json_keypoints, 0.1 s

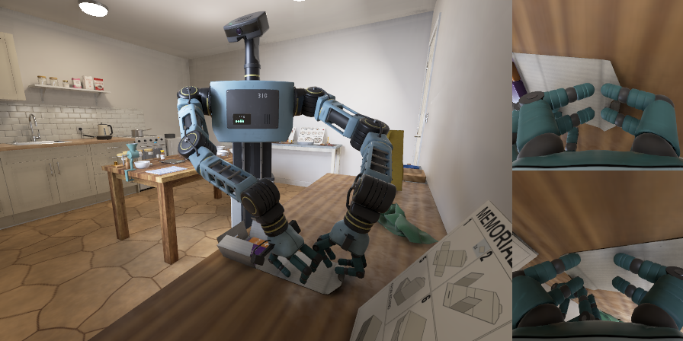R 530 110 13, 4 46 -89, -81 -50 -30, 38, tips 19 -27 112, 19 26 111, -19 27 112, -19 -27 112. L 506 192 15, -19 -27 -94, 51 79 -33, 7, tips 19 11 109, 19 -11 109, -19 -11 109, -19 12 109. Base. Camera 1010 -15 377, -98 3 -21, 3 100 0
{"right": {"points": [524.7, 55.6, 119.5, 553.2, 124.7, 21.4, 506.4, 95.8, 4.3], "thumb": [18.6, -27.4, 111.7], "index": [18.6, 26.4, 110.9], "middle": [-18.6, 27.3, 111.6], "ring": [-18.6, -27.0, 111.6]}, "left": {"points": [528.8, 223.9, 128.5, 512.4, 202.7, 10.8, 498.8, 181.6, 19.5], "thumb": [18.6, 11.3, 109.0], "index": [18.6, -11.4, 109.2], "middle": [-18.6, -11.5, 108.6], "ring": [-18.6, 12.1, 109.0]}, "base": [0.0, 0.0, 0.000]}

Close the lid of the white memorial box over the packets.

{"right": {"points": [523.0, 55.2, 113.9, 552.9, 124.3, 15.9, 505.2, 95.3, -1.6], "thumb": [18.6, -27.9, 111.7], "index": [18.6, 27.3, 111.7], "middle": [-18.6, 27.7, 111.7], "ring": [-18.6, -27.2, 111.7]}, "left": {"points": [516.2, 203.4, 157.7, 517.2, 210.5, 37.1, 502.6, 188.1, 38.7], "thumb": [18.6, 11.7, 108.9], "middle": [-18.6, -12.1, 108.9], "ring": [-18.6, 12.4, 109.4]}}
